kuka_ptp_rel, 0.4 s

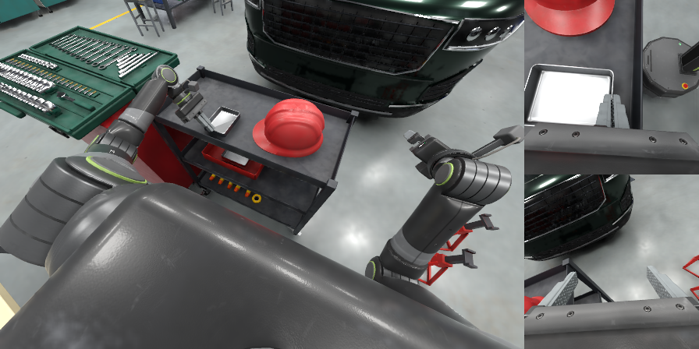R joints 23 5 130 -4 -94 25, 572 -237 936, 86 -7 -51, -22 -95 -23, 110. L joints 19 54 78 90 -101 -87, 480 435 798, 1 -60 -80, -100 -2 0, 2. Torso joints 608. Camera 116 32 1302, 45 22 -87, 44 -90 0

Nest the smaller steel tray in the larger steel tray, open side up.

R: PTP_REL {A1 -0.04, A2 0.06, A3 -0.02, A4 0.03, A5 0.05, A6 0.05}
L: PTP_REL {A1 1.32, A2 3.33, A3 2.63, A4 3.89, A5 -1.32, A6 3.74}
L: GRIP(0.0)
